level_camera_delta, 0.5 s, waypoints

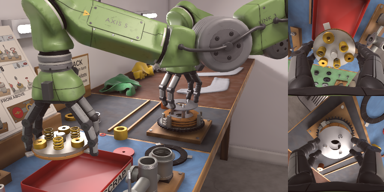R 111 290 890, 0 100 0, -81 0 -59, 79, tips 19 -49 147, 18 47 147, -18 47 147, -18 -51 146. L -163 260 538, 0 100 0, 99 0 -17, 102, tips 18 55 148, 18 -63 148, -18 -64 147, -18 68 148. Base. Camera 391, 0 29 96, 100 1 0

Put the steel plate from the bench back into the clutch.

R500527500500500500485t500512499i500481498m500481498r500521499 L500499500500500500485t499483500i502532502m502530502r503460504 B500500500
